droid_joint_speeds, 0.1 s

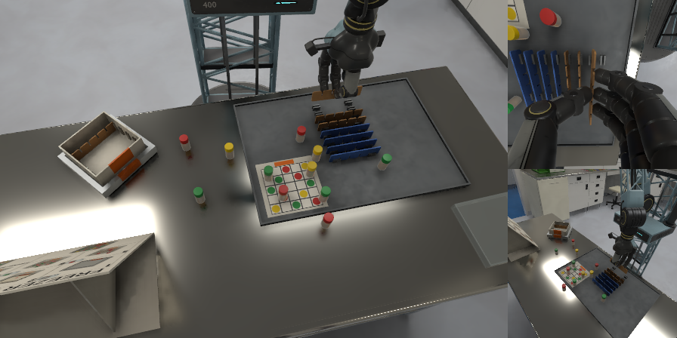R joints 11 27 52 132 -35 37 -121, 443 256 976, -3 0 -100, -99 -13 3, 0, tips 0 -11 174, 30 10 178, 0 10 177, -30 9 178. Torso joints 530. Camera 1022 31 1583, -51 2 -86, 4 100 0

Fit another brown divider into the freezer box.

[0.66, -0.36, -0.03, 0.23, 0.45, -0.15, 0.13, 1.00, 0.000, 0.000, 0.000, 0.000, 0.000, 0.000, 0.000, 0.000, 0.000, 0.000, 0.000, 0.000, 0.000]
